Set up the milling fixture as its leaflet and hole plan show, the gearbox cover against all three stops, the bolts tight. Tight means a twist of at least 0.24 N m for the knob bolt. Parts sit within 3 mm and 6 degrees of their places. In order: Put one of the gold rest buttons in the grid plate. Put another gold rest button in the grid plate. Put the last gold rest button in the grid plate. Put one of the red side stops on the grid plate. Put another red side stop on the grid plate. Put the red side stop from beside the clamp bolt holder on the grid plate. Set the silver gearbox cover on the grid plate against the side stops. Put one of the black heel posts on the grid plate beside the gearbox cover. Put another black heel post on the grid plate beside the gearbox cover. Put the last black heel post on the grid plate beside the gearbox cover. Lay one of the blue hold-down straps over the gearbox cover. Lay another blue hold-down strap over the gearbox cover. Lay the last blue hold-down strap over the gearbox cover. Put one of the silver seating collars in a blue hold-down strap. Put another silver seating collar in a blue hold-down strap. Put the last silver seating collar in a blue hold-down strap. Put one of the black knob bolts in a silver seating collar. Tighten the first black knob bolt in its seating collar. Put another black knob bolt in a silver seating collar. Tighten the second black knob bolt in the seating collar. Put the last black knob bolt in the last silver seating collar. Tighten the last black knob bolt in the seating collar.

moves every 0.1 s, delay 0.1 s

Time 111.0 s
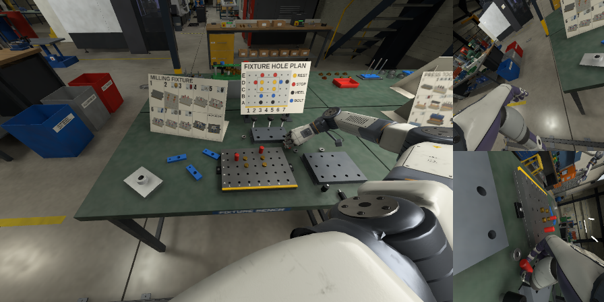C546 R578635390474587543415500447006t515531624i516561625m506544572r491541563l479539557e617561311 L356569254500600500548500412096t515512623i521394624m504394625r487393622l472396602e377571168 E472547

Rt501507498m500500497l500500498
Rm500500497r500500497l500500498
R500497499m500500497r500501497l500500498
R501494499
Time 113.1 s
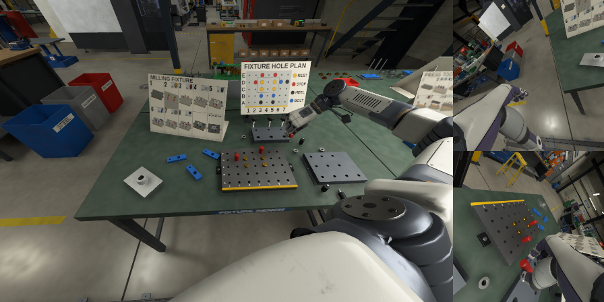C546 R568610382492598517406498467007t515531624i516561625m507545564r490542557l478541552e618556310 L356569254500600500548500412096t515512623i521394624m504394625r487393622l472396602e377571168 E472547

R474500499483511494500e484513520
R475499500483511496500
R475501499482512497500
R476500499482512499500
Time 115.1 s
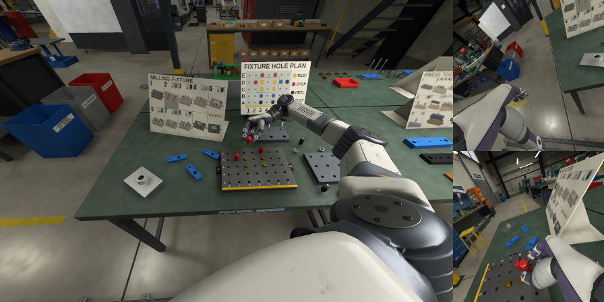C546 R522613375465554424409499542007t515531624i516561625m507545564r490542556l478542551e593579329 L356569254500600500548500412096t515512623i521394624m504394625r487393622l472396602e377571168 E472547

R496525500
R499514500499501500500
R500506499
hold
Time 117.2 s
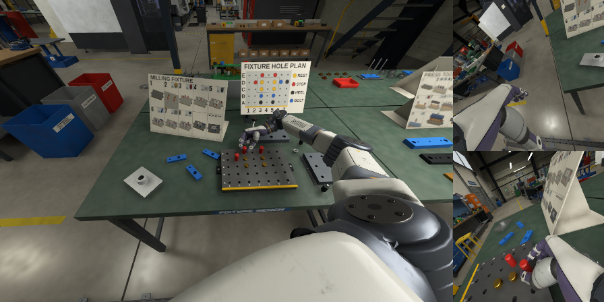C546 R520626374462552423411500545008t515530624i516561625m507545564r490542556l478542551e590584329 L356569254500600500548500412096t515512623i521394624m504394625r487393622l472396602e377571168 E472547

Rt500496500i500504500
Rt500496500i500504500
Ri500504500m500500501r500500501l500500501
Ri499503500m500501504r500498503l501498503
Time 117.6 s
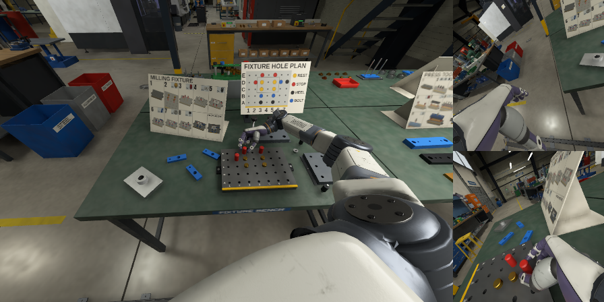C546 R520626374462552423411500545014t515526624i516565625m507545564r490542556l478542551e590584329 L356569254500600500548500412096t515512623i521394624m504394625r487393622l472396602e377571168 E472547

Rm500500506r500498506
Rm500499505r500500504l501498505
Rm500500504r500500503l500499504
R501496502r500500502
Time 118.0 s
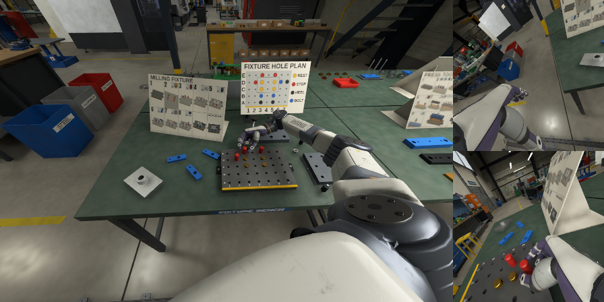C546 R520626374462552423411500545016t515525624i515568625m507544570r490541562l479539556e590584329 L356569254500600500548500412096t515512623i521394624m504394625r487393622l472396602e377571168 E472547

R503488506m500500502l500500502
R504476508m499500502r500500502
R503464505r500500502l501500502e507483503
R500460499m500500502
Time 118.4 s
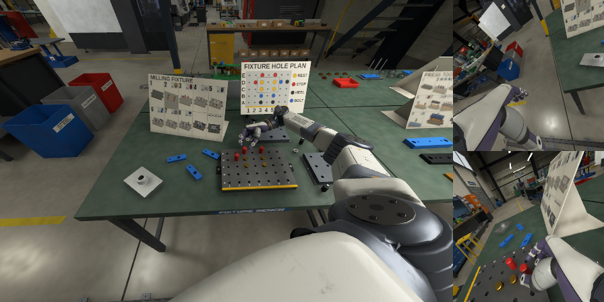C546 R521620376462552423411500545016t515525624i515568625m506544572r490540564l478539558e590582330 L356569254500600500548500412096t515512623i521394624m504394625r487393622l472396602e377571168 E472547

R498461495r500500502l500500501
R497470494
R497478495m500499501
R498487497
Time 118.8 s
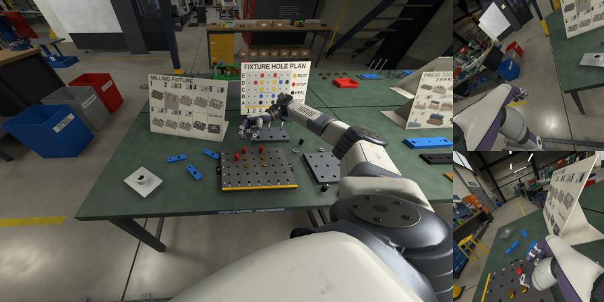C546 R521607375462552423411500545016t515525624i515568625m507544573r490540566l479539560e595576329 L356570254500600500548500412096t515512623i521394624m504394625r487393622l472396602e377572168 E472547

hold
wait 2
Ri500501500
Rt500496501i500506501m499500504
Rt500485502i500518502m499505523
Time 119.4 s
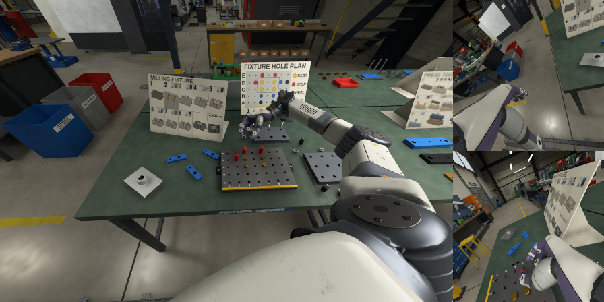C546 R520605374462552423411500545016t515525624i515568625m507543574r490540566l478539560e596575329 L356570254500600500548500412096t515512623i521394624m504394625r487393622l472396602e377572168 E472547

Rt500472501i506529501m497528544
Rt500470499i505527499m497551545
Rt500476497i508520497m500557528
hold
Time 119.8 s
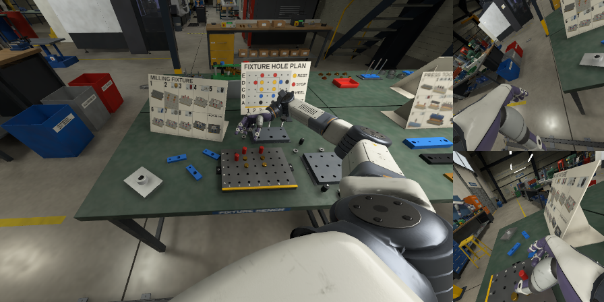C546 R520605374462552423411500545077t515496625i520599626m503578623r490540566l478539560e596575329 L356570254500600500548500412096t515512623i521394624m504394625r487393622l472396602e377572168 E472547

Rm503518500
hold
hold
hold
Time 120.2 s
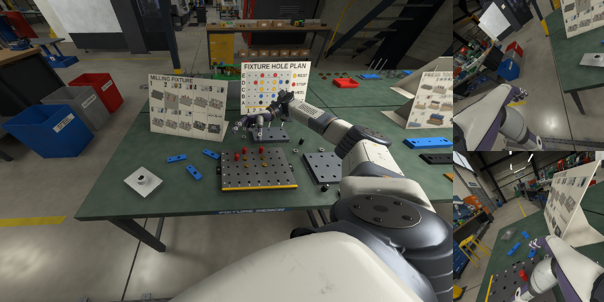C546 R520605374462552423411500545096t515488623i524604625m506606625r490540566l478539560e596575329 L356570254500600500548500412096t515512623i521394624m504394625r487393622l472396602e377572168 E472547

R487501495503500499500t500510502i500494501m500494500
R472503490506500497500t500516502i500488501m500488500
R456505483510500494500t500515501m500488500
R448506480513500493500t500510500m500488500e496496505
R442506478515500493500t500508499i500494499m500488500
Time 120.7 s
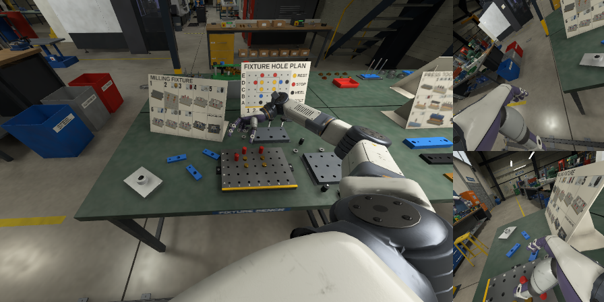C546 R509606370465560428411501545075t515503625i523592626m506594625r490540566l478539560e595575329 L356570254500600500548500412096t515512623i521394624m504394625r487393622l472396602e377572168 E472547

R441506479515500493500t500505500i500491500m500494500
R441507478514500493500t500504500i500497500m500495500
R442507478514500493500i500497500m500497500
R442507478514501493500i500501500m500499500
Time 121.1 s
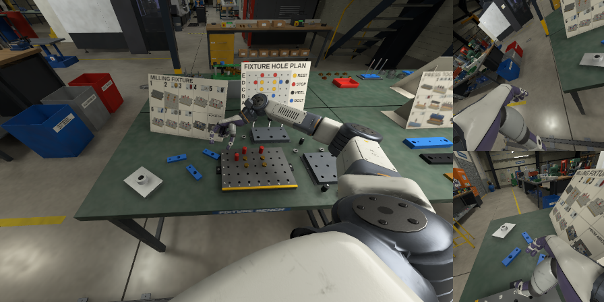C546 R490609363471574439410501544061t515509625i523585626m506586625r490540566l478539560e590575332 L356569254500600500548500412096t515512623i521394624m504394625r487393622l472396602e377571168 E472547

R442506478515501493500t500506500i500497500m500497500r500500499l500500499e468497517
R440507478515500493500t500501500i500501500m500499500r499500500l501500500e460496519
R440507478515500493500t500507499i500497499m500495499r500500499l501500499e455495519
R441508478514500493500t500497500i500498500m500501500r500500501l500500501
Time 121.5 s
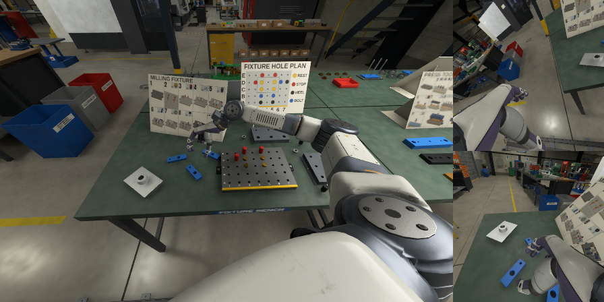C546 R468612355478586455410500544056t515513625i523585626m506583626r490540566l479539559e578575338 L356569254500600500548500412096t515512623i521394624m504394625r487393622l472396602e377571168 E472547

R441508477514500493500t500497500i500498500
R441508477515500493500
R441508478515500493500
R441508478515500493500
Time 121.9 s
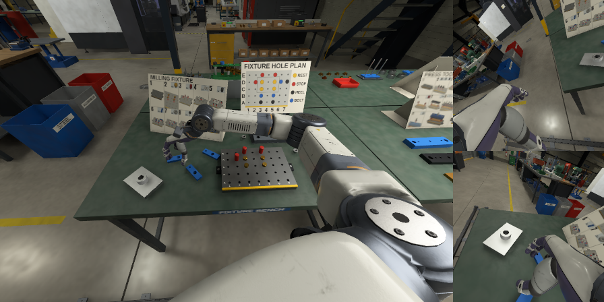C546 R443616345488596474410500544058t515511625i523583626m506584625r490540566l478539560e551574344 L356569254500600500548500412096t515512623i521394624m504394625r487393622l472396602e377571168 E472547

R441508478514501493500e432493498
R445508479514501493500
R451507481513500494500
R463506485510500495500
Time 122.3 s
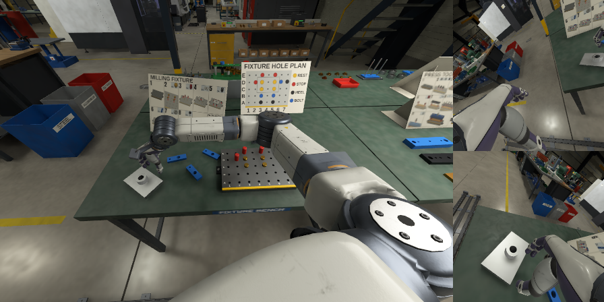C546 R424619339495599490411500545058t515510625i523583626m506584625r490540566l478539560e532572343 L356569254500600500548500412096t515512623i521394624m504394625r487393622l472396602e377571168 E472547

R474504490507500497500
R487502495
hold
hold
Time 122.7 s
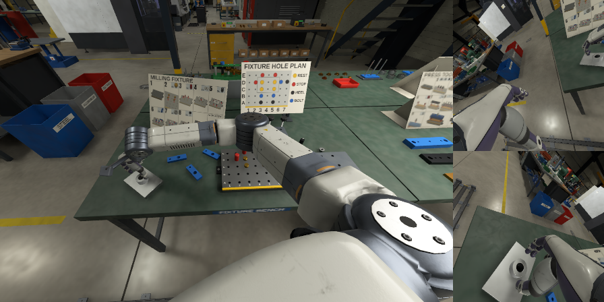C546 R413621334500600500410500544058t515510625i523583626m506584625r490540566l478539560e517571339 L356569254500600500548500412096t515512623i521394624m504394625r487393622l472396602e377571168 E472547

hold
hold
hold
R499511500
R499521501
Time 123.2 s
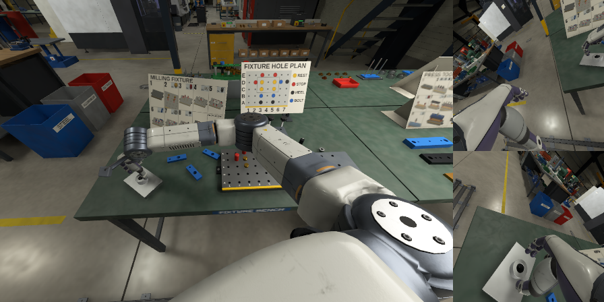C546 R413621334500600500410500544058t515510625i523583626m506584625r490540566l478539560e517572339 L356569254500600500548500412096t515512623i521394624m504394625r487393622l472396602e377571168 E472547

R499527501
R499523501
R500514500
hold
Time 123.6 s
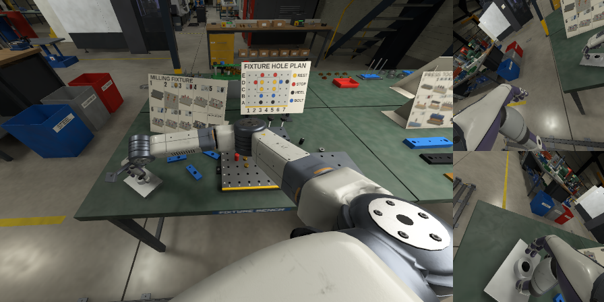C546 R413629335500600500410500544058t515510625i523583626m506584625r490540566l478539560e517576337 L356569254500600500548500412096t515512623i521394624m504394625r487393622l472396602e377571168 E472547

hold
hold
R500500500t500512500i500489500m500488500
hold
Rt500511500i500488500m500488500
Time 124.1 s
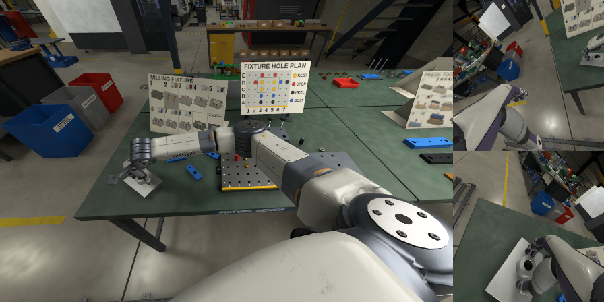C546 R413630334500600500410500544054t515512625i523581626m506582626r490540566l478539560e517577337 L356569254500600500548500412096t515512623i521394624m504394625r487393622l472396602e377571168 E472547

Rt500509500
Rt500498500i500498500
Rt501512497i499493498m500493497r500500498l501500498
Rt502526492i499486496m500487495r500500497l501500497
Rt504537486i498481494m500483493
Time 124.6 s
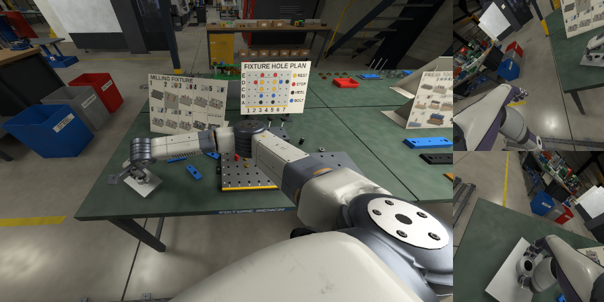C546 R413630334500600500410500544036t515520625i524571626m506571625r490540566l479539559e517577337 L356569254500600500548500412096t515512623i521394624m504394625r487393622l472396602e377571168 E472547

Rt504536487r500500497l501500497
Rt504537486i497481494m499482493r500500497
Rt504536487i497480494l501500497
Rr500500497
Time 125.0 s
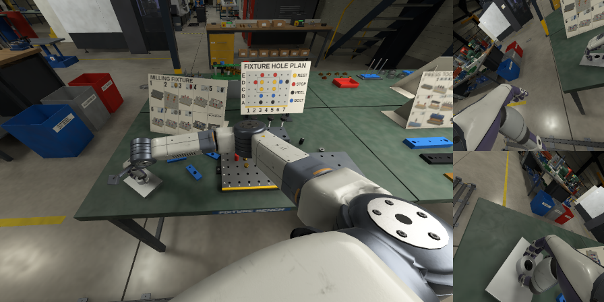C546 R413630334500600500410500544033t515522624i524570625m506570625r490540561l479539555e517577337 L356569254500600500548500412096t515512623i521394624m504394625r487393622l472396602e377571168 E472547

R500493500
R500480500r500500497l500500498e499486504
R502463501
R507449501500499500500
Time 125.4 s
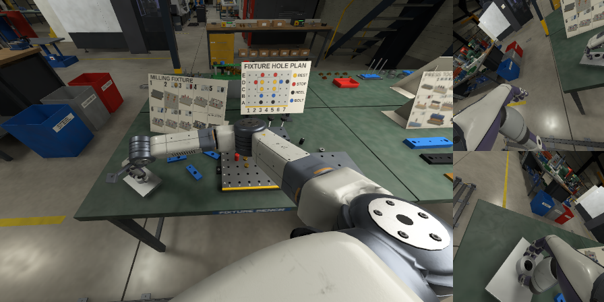C546 R413625334500600500410500544033t515522624i524570625m505570625r491540558l479539553e518573338 L356569254500600500548500412096t515512623i521394624m504394625r487393622l472396602e377571168 E472547

R520448503500497500500i498481495m500483494r499501498l500501499
R537460506500494500500
R551477509500493500500t503535488e552489515
R558490510500492500500t503534488r500501499l500501499e559495512
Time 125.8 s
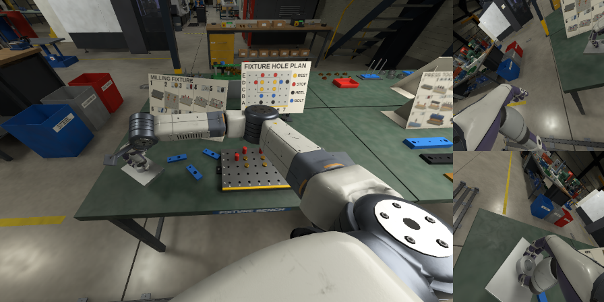C546 R422610336500600500408500540033t515522624i524570626m506570625r490541557l479540552e524567342 L356569254500600500548500412096t515512623i521394624m504394625r487393622l472396602e377571168 E472547

R560496510500491500500t503532489i497482495m500484494r500502499e562496508
R560499510499491499500t503531490l500501499e563497504
R559499510499491499500t503530490i498483495m500485494e561498499
R558499510499491500500l500501500e561496495
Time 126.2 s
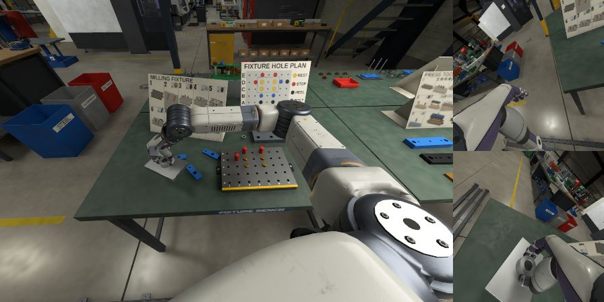C546 R444609341500600500404500530034t515522624i524570626m506570625r490542556l478541551e547565346 L356569254500600500548500412096t515512623i521394624m504394625r487393622l472396602e377571168 E472547

R559499510500491500500t502530491
R560499510500491500500t502529491
R559497510500491500500m500486495
R559498510500491500500i497484496
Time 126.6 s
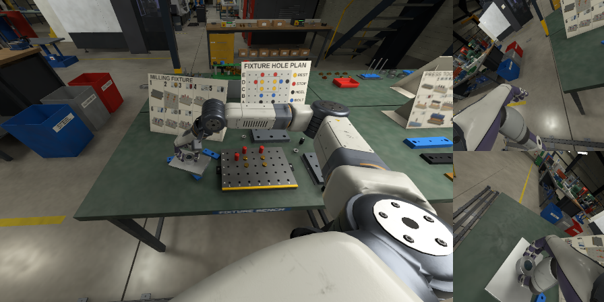C546 R467609345499600500402499518034t515521624i525570626m506570625r490543556l478542551e570564343 L356569254500600500548500412096t515512623i521394624m504394625r487393622l472396602e377571168 E472547

R559498510499491499500
R559499510499491499500
R559498510499491499500
R560499510500491500500e544490469
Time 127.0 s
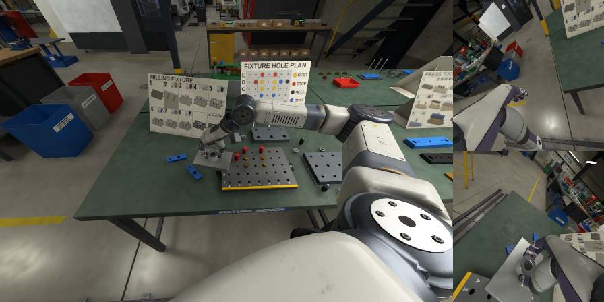C546 R489609349500600500400500506034t515522624i524570626m506570625r490543556l478542551e591562335 L356569254500600500548500412096t515512623i521394624m504394625r487393622l472396602e377571168 E472547

R559498510500492500500t502528491e539489469
R558498510500492500500e535489469
R558498510500491500500e530488471
R559499510500491499500
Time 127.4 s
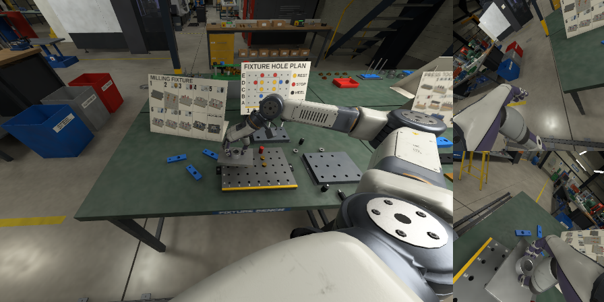C546 R511609353499600500400499495034t515521624i524570626m506570625r490543556l478542551e607559323 L356570254500600500548500412096t515512623i521394624m504394625r487393622l472396602e377572168 E472547

R554503510500492499500
R545511508500493499500
R532518505500495500500
R517520503
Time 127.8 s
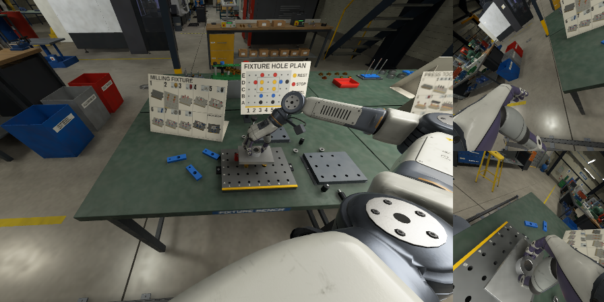C546 R531612357500600500401500485034t515521624i524570626m506570625r490543556l478542551e616555313 L356569254500600500548500412096t515512623i521394624m504394625r487393622l472396602e377572168 E472547

R505515501
hold
hold
R500498499
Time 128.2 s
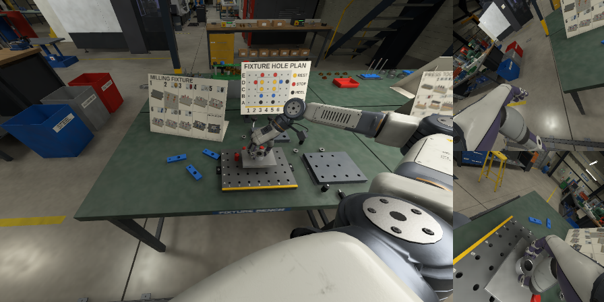C546 R533617358500600500401500484034t515521624i524570626m506570625r490543556l478542551e617555312 L356569254500600500548500412096t515512623i521394624m504394625r487393622l472396602e377571168 E472547

hold
hold
hold
R498501501500498500500
R495504503500497500500
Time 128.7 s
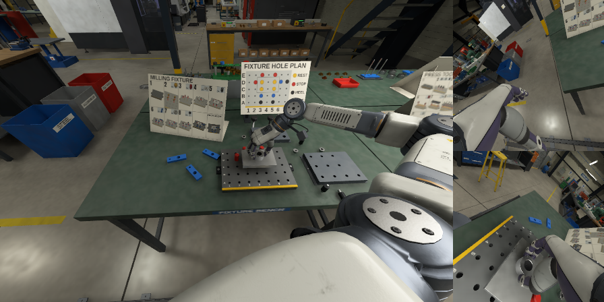C546 R533617358500600500401500484034t515521624i524570626m506570625r490543556l478542551e617555312 L356569254500600500548500412096t515512623i521394624m504394625r487393622l472396602e377571168 E472547

R494506503500497500500
R495506503500498501500
R497503502
R497501502
